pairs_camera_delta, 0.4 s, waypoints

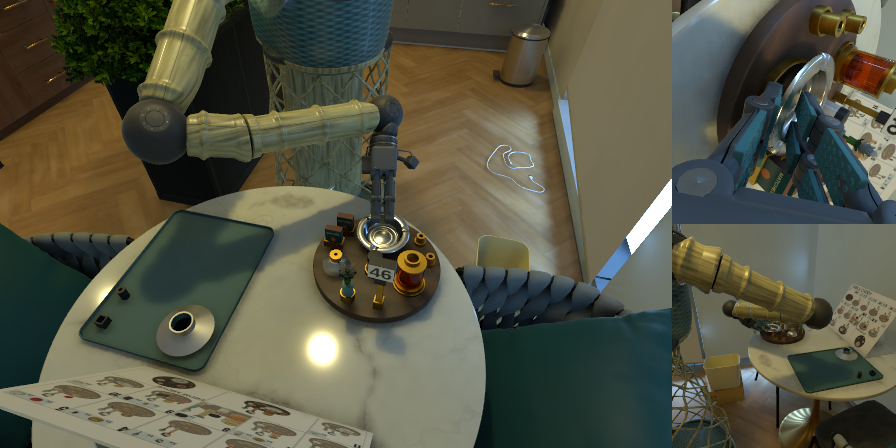R 104 -22 880, -3 100 -7, -5 -7 -100, 16. Camera 1431, -3 -69 -72

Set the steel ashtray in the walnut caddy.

position x=+0 y=+1 z=+0 grip=+15
